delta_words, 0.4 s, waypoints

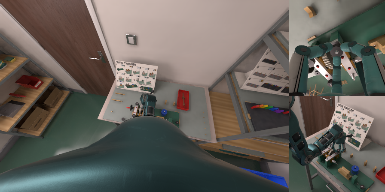R 12 797 364, 0 100 0, 37 0 -93, 22, tips 0 -19 151, 16 9 151, -18 10 152. Base. Camera 919, 0 87 50, 100 0 0

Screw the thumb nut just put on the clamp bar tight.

R left 1 up 1 open 8t500495500i504502500m496503499
